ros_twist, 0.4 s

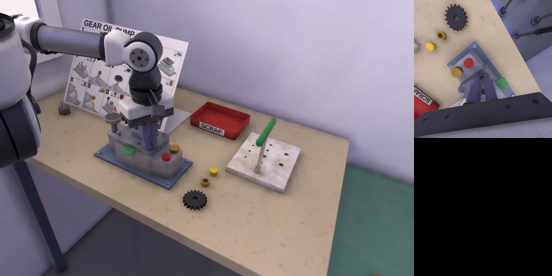R 559 19 101, 0 0 -100, -91 41 0, 9. Base. Camera 124 -335 517, 74 34 -58, 46 -88 7

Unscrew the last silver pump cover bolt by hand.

twist: {linear: {x: 0.001, y: 0.000, z: 0.000}, angular: {x: 0.00, y: 0.02, z: 1.99}}
gripper: {position: 0.008}
cmd_vel: {linear: {x: 0.000, y: 0.000}, angular: {z: 0.000}}
